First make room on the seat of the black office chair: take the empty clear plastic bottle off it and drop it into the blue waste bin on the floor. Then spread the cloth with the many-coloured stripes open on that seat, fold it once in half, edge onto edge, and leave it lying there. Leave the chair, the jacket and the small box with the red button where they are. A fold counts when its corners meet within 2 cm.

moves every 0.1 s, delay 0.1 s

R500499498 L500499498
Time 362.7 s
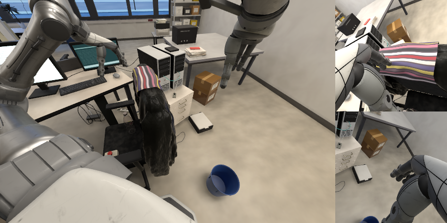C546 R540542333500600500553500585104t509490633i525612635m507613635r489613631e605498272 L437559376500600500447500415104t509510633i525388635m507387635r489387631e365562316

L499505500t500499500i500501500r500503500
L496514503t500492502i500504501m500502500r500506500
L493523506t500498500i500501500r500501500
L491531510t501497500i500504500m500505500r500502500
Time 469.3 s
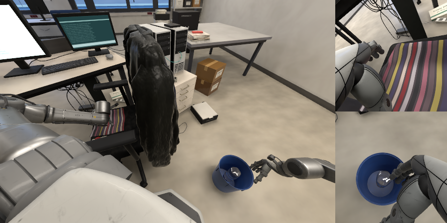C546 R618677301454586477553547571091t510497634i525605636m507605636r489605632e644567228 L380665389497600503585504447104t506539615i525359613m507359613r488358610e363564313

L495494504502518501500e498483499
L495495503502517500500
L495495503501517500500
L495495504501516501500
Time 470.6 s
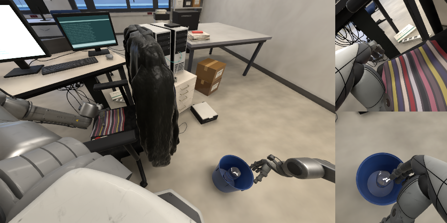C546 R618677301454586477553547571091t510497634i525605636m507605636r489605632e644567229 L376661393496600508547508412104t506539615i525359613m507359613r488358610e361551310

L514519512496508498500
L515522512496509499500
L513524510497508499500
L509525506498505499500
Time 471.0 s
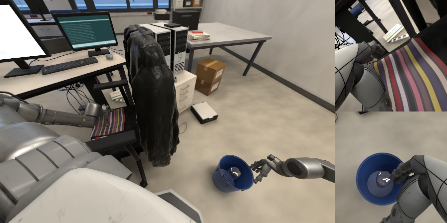C546 R618677301454586477553547571091t510497634i525605636m507605636r489605632e644567229 L382670398499600501536501407104t506539615i525359613m507358613r488358610e363562313

L504520502499503499500
L502514500
L501506500
hold
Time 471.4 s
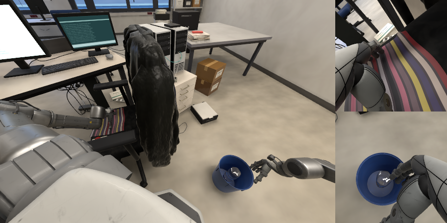C546 R618677301454586477553547571091t510497634i525605636m507605636r489605632e644567228 L384679400501600499531498405104t506539615i525359613m507358613r488358610e364572314

L500499499
hold
hold
L499500499
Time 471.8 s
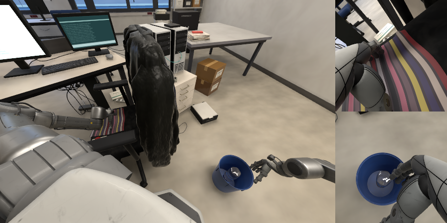C546 R618677301454586477553547571091t510497634i525605636m507605636r489605632e644567228 L384680400501600499531499405104t506539615i525359613m507358613r488358610e365573313

L499501499501500501500
L500502499
L500502500
L500503499
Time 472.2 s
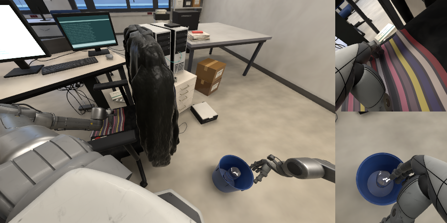C546 R618677301454586477553547571091t510497634i525605636m507605636r489605632e644567228 L384681400500600500531500405104t506539615i525359613m507358613r488358610e365574313

L500503499
L500504499
L499504498
L493503497
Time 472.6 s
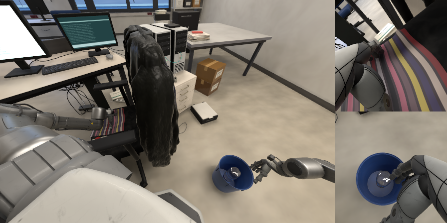C546 R618677301454586477553547571091t510497634i525605636m507605636r489605632e644567229 L384681400500600499531499405104t506540614i525359613m507358613r488358610e365574314

L487503495t500499501
L482503493
L479503492
L478503491m498501501
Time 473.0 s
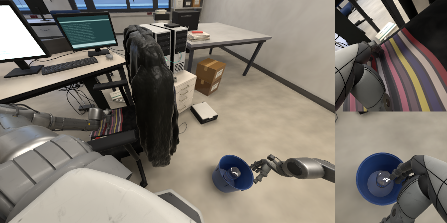C546 R618677301454586477553547571091t510497634i525605636m507605636r489605632e644567229 L379681398500600499531499405104t506540614i525359613m508357613r488358610e364573312

L479503491
L479503492
L478503492
L478503492t500498501m498502502
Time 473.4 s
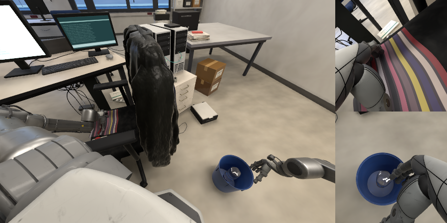C546 R618677301454586477553547571091t510497634i525605636m507605636r489605632e644567229 L370681396500600499531499405104t506540614i525359613m507357613r488358610e362572309

L479503491
L480503492
L483503493
L489503495m498503501
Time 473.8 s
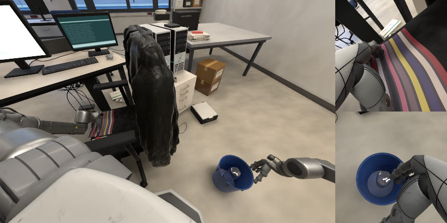C546 R618677301454586477553547571091t510497634i525605636m507605636r489605632e644567229 L362681393500600499531499405104t506540614i525359613m507357613r488358610e360571306

L495503497
hold
Lt500498502m499502502
hold
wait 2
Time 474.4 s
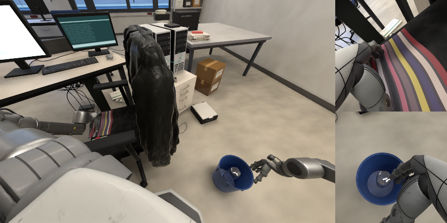C546 R618677301454586477553547571091t510497634i525605636m507605636r489605632e644567229 L361681393500600499531499405104t506540614i525359613m506358614r488358610e360571305

Lm500502501
Lt500497502
hold
L499504498
L504504499
L510503501
L516503502
L518503503
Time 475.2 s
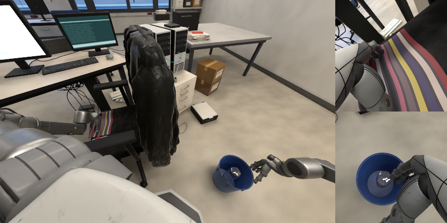C546 R618677301454586477553547571091t510497634i525605636m507605636r489605632e644567229 L362681393500600499531499405104t506539614i525359613m505358613r488358610e360571305

L518503503
L519503503m502502501
L519503503
L519503504m503502501
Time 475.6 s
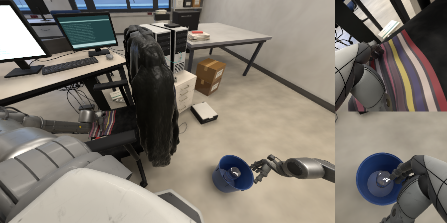C546 R618677301454586477553547571091t510497634i525605636m507605636r489605632e644567229 L369681395500600499531499405104t506539614i525359613m505358613r488358610e361572307

L518503504m503502502
L518503503t500497503
L518503502
L516503503m502502502
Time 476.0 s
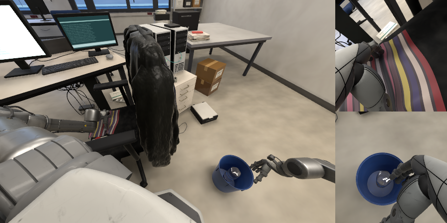C546 R618677301454586477553547571091t510497634i525605636m507605636r489605632e644567229 L376681397500600499531499405104t506539614i525359613m506358613r488358610e362573309

L511503501t500496503
hold
hold
hold
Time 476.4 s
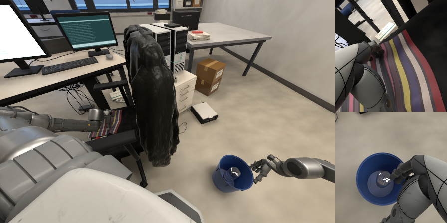C546 R618677301454586477553547571091t510497634i525605636m507605636r489605632e644567229 L381681398500600499531499405104t506539615i525359613m507358613r488358610e363574311

hold
L501493499
L500482498m502503501
L495473496501499500500t500499500m500500499
L489469493501498500500t500502498m499498498
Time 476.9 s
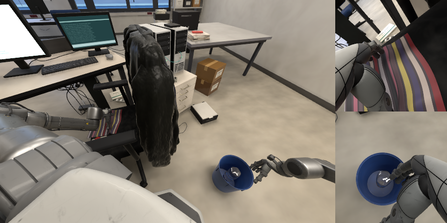C546 R618677301454586477553547571091t510497634i525605636m507605636r489605632e644567228 L381678397500600499531500405104t506536617i525359613m508360615r488358610e362570310

L483472489502496500500t500503498m498498499
Re500501500 L478478485502495501500e494471492
L475482483502496501500
L476484484502496500500
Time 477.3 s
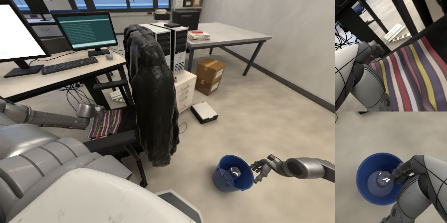C546 R618676301454586477553547571091t510497634i525605636m507605636r489605632e644567228 L372665392499600503536503407104t506539615i525359613m506358613r488358610e360556307

L479487486502496500500
L485490490501497501500
L492494494
L497497497500499500500
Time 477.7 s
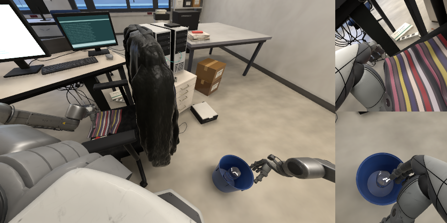C546 R618676301454586477553547571091t510497634i525605636m507605636r489605632e644567229 L364660387498600505541505409104t506539615i525359613m506358613r488358610e357549302

L499499499
hold
L502499500500501500500
L510501503500502500500
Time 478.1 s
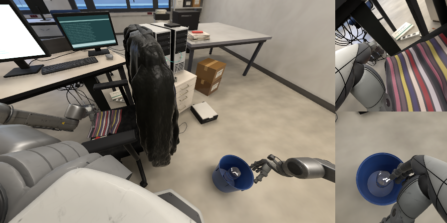C546 R618676301454586477553547571091t510497634i525605636m507605636r489605632e644567229 L364660387498600505541505409104t506539615i525359613m506358613r488358610e357549302

L519504507499504500500
L527506512499506500500
L533507515499508500500
L536508515498508499500
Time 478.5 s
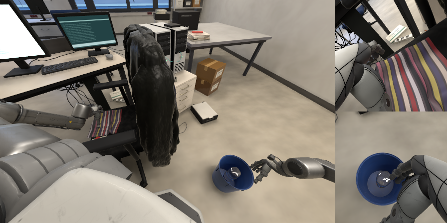C546 R618676301454586477553547571091t510497634i525605636m507605636r489605632e644567229 L374663391499600503535504406104t506539615i525359613m506358613r488358610e359552305

Re499501500 L537509515498508499500e509516519
L536512515499508500500
L533515514499508500500
L524521510499506499500
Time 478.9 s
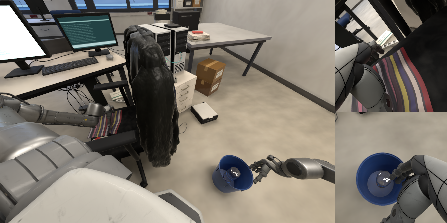C546 R618677301454586477553547571091t510497634i525605636m507605636r489605632e644568228 L388668398499600501524501403104t506539615i525359613m506358613r488358610e362561312

L515525506499503499500
L507522502500501500500
L502516500
L500507499
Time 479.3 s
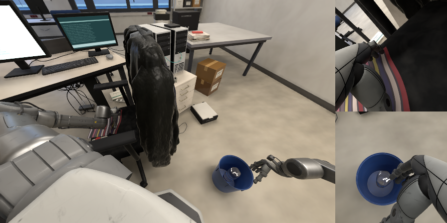C546 R618677301454586477553547571091t510497634i525605636m507605636r489605632e644568228 L395679401500600499518499402104t506539615i525359613m506358613r488358610e366574315

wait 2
L500499499
hold
L499500499
L499501499
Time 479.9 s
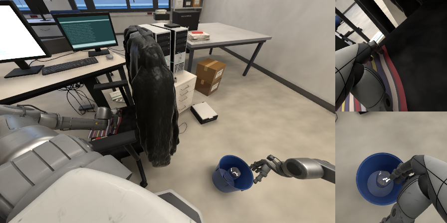C546 R618677301454586477553547571091t510497634i525605636m507605636r489605632e644568228 L395681401500600499518499402104t506539615i525359613m506358613r488358610e366576314

L500502499
L500502499
L500503499
hold
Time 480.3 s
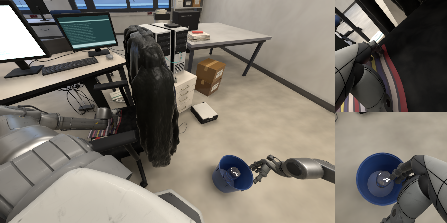C546 R618677301454586477553547571091t510497634i525605636m507605636r489605632e644568228 L395682401500600499518499402104t506539614i525359613m506358613r488358610e366577314

hold
L501502499
L505502501501497500500
L511502503501494500500
L516502506501492500500t500499501m501500501
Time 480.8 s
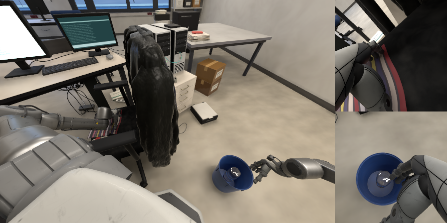C546 R618678301454586477553547571091t510497634i525605636m507605636r489605632e644568229 L395682401500600499519499402104t506540614i525359613m506358613r488358610e366578315

L519502507501491500500
L520502507501492500500m502501501
L520502507501494500500
L520502506m502502501
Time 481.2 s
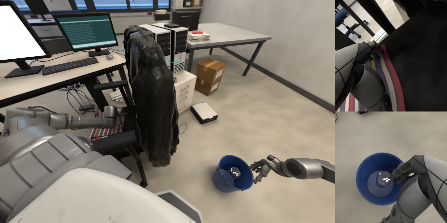C546 R618677301454586477553547571091t510497634i525605636m507605636r489605632e644568229 L402682404500600499531499405104t506540614i525359613m506357613r488358610e370582318

L520503506
L521503506
L520502506t500498501m502502501
L518502505
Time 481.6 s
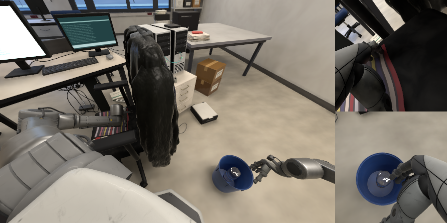C546 R618677301454586477553547571091t510497634i525605636m507605636r489605632e644568229 L409682407500600499533499406104t506540614i525359613m506357613r488358610e373587321

L515503504m501503501
L509503501
hold
hold
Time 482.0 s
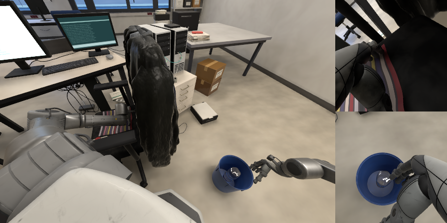C546 R618677301454586477553547571091t510497634i525605636m507605636r489605632e644568229 L416682409500600499533499406104t506540614i525359613m507358613r488358610e376590323

L502503499t500498502m501502502
L502501499
L501491499501500500500
L498481498
L486476495501501500500t500499500m500499500
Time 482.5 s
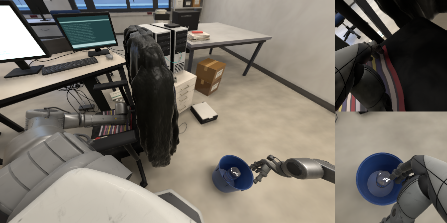C546 R618677301454586477553547571091t510497634i525605636m507605636r489605632e644568228 L417680409500600499533499406104t506538616i525359613m507360614r488358610e376589323

L472477491t500501499
L462486487500502500500m499499499
L456495486500502500500m499499499e483473485
L454499485500502499500e486476487
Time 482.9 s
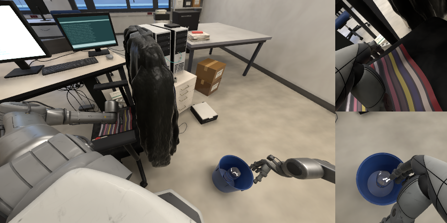C546 R618677301454586477553547571091t510497634i525605636m507605636r489605632e644568228 L403672405500600500531500405104t506539615i525359613m507359614r488358610e369577319

L454499485500502499500e488478487
L454500485501503500500
L456502486
L464511489500501500500
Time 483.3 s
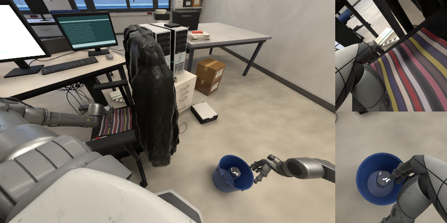C546 R618677301454586477553547571091t510497634i525605636m507605636r489605632e644567228 L383672399500600500527500404104t506539615i525359613m506358613r488358610e363566312

L476519492500501500500
L488520495
L495516498
L499508499
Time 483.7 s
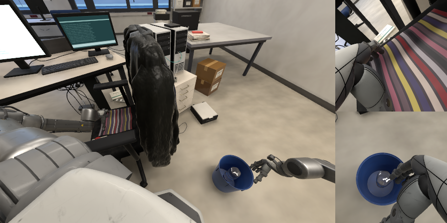C546 R618677301454586477553547571091t510497634i525605636m507605636r489605632e644567228 L374680396501600500526500403104t506539615i525359613m506358613r488358610e361571307

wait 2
L500500499
hold
L499499499
L498499500501501501500
hold
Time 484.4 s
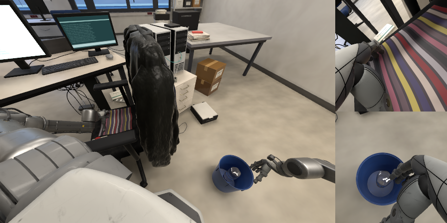C546 R618677301454586477553547571091t510497634i525605636m507605636r489605632e644567228 L374681396501600499526499403104t506539614i525359613m506358613r488358610e361573307

L500500499
L500502499
Lt500499501
L500503499
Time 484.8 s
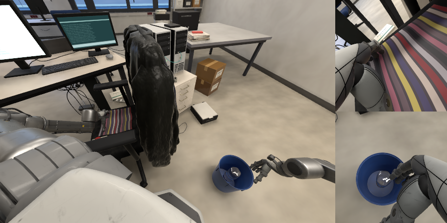C546 R618677301454586477553547571091t510497634i525605636m507605636r489605632e644567228 L373681396500600499525499403104t506540614i525359613m506358613r488358610e361573307

L499503499501500500500
L494503497
L488503495501499500500
L484503492m500501501
L482503491501499500500t500498501m499502501
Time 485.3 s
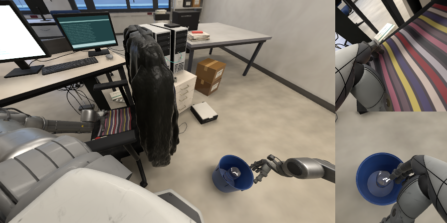C546 R618677301454586477553547571091t510497634i525605636m507605636r489605632e644567228 L371681396500600499526499404104t506540614i525359613m507357613r488358610e361573307

L482503491
L482503491502499500500
L481503491502498500500
L481503491m498502501
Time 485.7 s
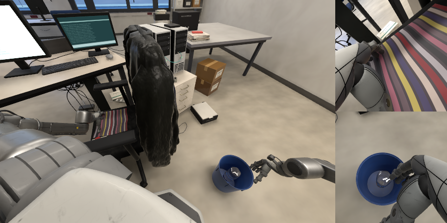C546 R618677301454586477553547571091t510497634i525605636m507605636r489605632e644567228 L365681393500600499528499404104t506540614i525359613m507358613r488358610e359573303

L483503493
L485503493501499500500
L491503495
Lt500498502m499501502
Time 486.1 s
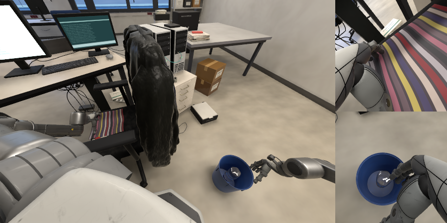C546 R618677301454586477553547571091t510497634i525605636m507605636r489605632e644567228 L358681390500600499530499405104t506540614i525359613m506359613r488358610e358572301

hold
hold
L496503497
L494504496
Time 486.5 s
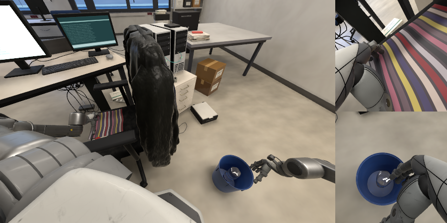C546 R618677301454586477553547571091t510497634i525605636m507605636r489605632e644567229 L356681390500600499530499405104t506539614i525359613m507358613r488358610e358572300

L494503497t500497502
L494503497
L496502497
L498499498
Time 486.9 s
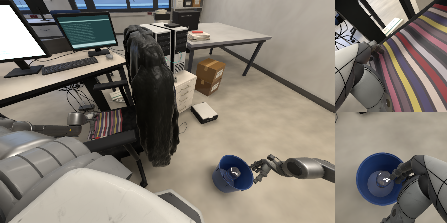C546 R618677301454586477553547571091t510497634i525605636m507605636r489605632e644567229 L355681389500600499530499405104t506540614i525359613m507358613r488358610e358572300

L499492498
L499482498i500501502m500503503r500503502
L498471498t500496503i500505505m501505505r500506505
L497465497t500494506i500508508m501508507r500509508
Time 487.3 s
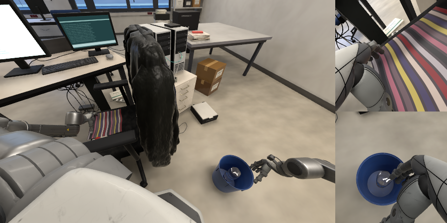C546 R618677301454586477553547571091t510497634i525605636m507605636r489605632e644567228 L354678388500600499530499405104t506537616i525359613m506360615r488358610e357568298

L494463495t501491509i500510509m500510508r500510509
L492464493t501490507i500511509m500510508r500510509
L492468493t501489505i500511508m500511508r500511508
L494475495t501490503i500511507m500511507r500511507
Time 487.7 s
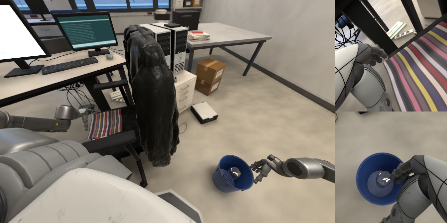C546 R618677301454586477553547571091t510497634i525605636m507605636r489605632e644567228 L352664387500600500530500405104t507529625i525368622m506369624r488369620e355553297

L497486497t501494502i500511506m500511506r500511507
L499495499t500497500i500511506m500510505r500510505
Lt500497502i500510505m500510504r500511503
Lt501494504i500510503m500511502r500511501
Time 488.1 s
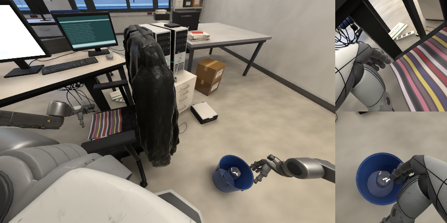C546 R618677301454586477553547571091t510497634i525605636m507605636r489605632e644567228 L350656385500600500530500405104t508517629i525384633m506385634r488385630e355546296

Lt501492504i500510501m500511500r500510500
Lt501490503i500509500m500510500r500510500
Lt502489502i500509500m500510500r500510500
Lt502490500i500510500m500510500r500510500
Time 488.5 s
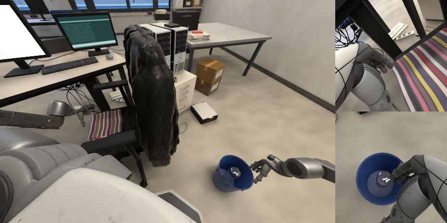C546 R618677301454586477553547571091t510497634i525605636m507605636r489605632e644567228 L350656385500600500530500405094t509509633i525398636m506399635r489399631e356546296

L500500498500501500500t502491500i500510500m500511500r500510500
L500503495499504500500t501491500i500510500m500505500r500505500
L499507492497508499500t502491500i500504500m500505500r500505500
L499510489496513497500t502490500i500503500
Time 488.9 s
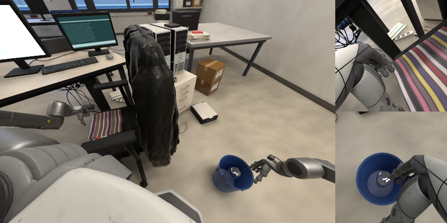C546 R618677301454586477553547571091t510497634i525605636m507605636r489605632e644567228 L350656385500600499529499404071t511497634i525409636m506411636r489410631e355547296

L500513487496517497500t500498500i500503500
L501514485497521496500t500485499i499511499m500506499e499511498
L502513485500525495500t500499500i500501500m501500500e499513498
L502510488504527495500t500498500i500498500m500499500e499514499
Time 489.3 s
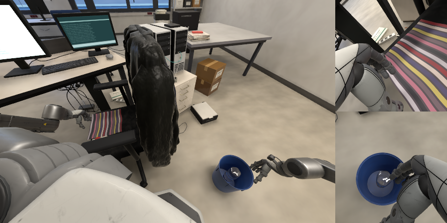C546 R618677301454586477553547571091t510497634i525605636m507605636r489605632e644567228 L350662379503600492502492400053t513486634i525417636m506416635r489414631e355550295

Re500501499 L502507490509528495500i500495500e500515500
Re499498502 L501503493514528496500i500498500m500499500e499515500
L500499497519527497500e501518499
L500496500523525499500e501518501
